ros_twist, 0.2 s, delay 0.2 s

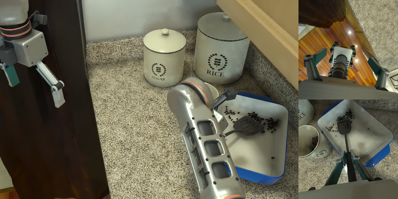R 646 -451 85, 50 -18 -85, -33 -94 0, 18. L 418 -31 233, 0 0 -100, 0 -100 0, 144. Camera 39 -581 766, 64 37 -67, 50 -86 0

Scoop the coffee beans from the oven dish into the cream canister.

right_twist: {linear: {x: 0.027, y: -0.075, z: -0.018}, angular: {x: -0.03, y: -0.09, z: 0.00}}
right_gripper: {position: 0.000}
left_twist: {linear: {x: 0.000, y: 0.000, z: 0.000}, angular: {x: 0.00, y: 0.00, z: 0.00}}
left_gripper: {position: 0.144}
